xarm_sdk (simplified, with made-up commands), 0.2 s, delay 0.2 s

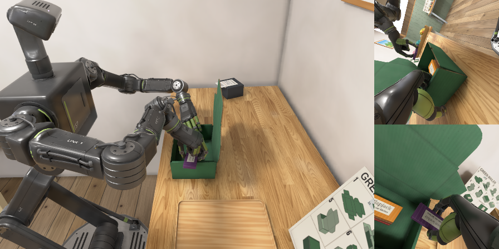R 482 -36 931, 0 0 -100, 99 -13 0, 40, tips 15 16 125, 24 72 125, 7 71 125, -11 42 56, -22 41 51. L 484 234 846, 43 -15 -89, 8 99 -13, 50, tips 15 -15 125, 21 -79 125, 4 -79 126, -13 -80 122, -27 -81 110. Base. Camera 509 -769 1543, -5 84 -55, 100 3 -5
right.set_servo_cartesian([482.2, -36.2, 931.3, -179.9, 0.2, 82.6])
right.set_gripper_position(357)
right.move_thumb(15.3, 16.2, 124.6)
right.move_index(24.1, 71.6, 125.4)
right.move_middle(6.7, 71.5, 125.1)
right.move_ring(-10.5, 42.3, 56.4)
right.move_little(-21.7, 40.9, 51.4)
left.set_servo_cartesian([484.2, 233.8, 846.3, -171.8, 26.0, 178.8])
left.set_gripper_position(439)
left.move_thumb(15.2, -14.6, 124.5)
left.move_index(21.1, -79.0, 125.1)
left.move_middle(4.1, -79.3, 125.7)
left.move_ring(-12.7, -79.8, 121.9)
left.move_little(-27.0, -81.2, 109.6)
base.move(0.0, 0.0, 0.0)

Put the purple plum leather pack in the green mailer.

right.set_servo_cartesian([482.4, 40.3, 928.4, -179.9, 0.4, 89.5])
right.set_gripper_position(227)
right.move_thumb(16.1, 29.7, 121.9)
right.move_index(22.6, 65.5, 124.1)
right.move_middle(6.5, 65.3, 123.2)
right.move_ring(-10.7, 42.5, 56.2)
right.move_little(-20.9, 40.1, 52.1)
left.set_servo_cartesian([484.0, 233.8, 846.4, -171.8, 26.0, 178.8])
left.set_gripper_position(442)
left.move_thumb(15.5, -14.7, 124.5)
left.move_index(21.1, -79.2, 125.1)
left.move_middle(4.2, -79.4, 125.6)
left.move_ring(-12.7, -80.0, 122.0)
left.move_little(-27.1, -81.3, 109.6)
base.move(0.0, -0.1, 0.0)
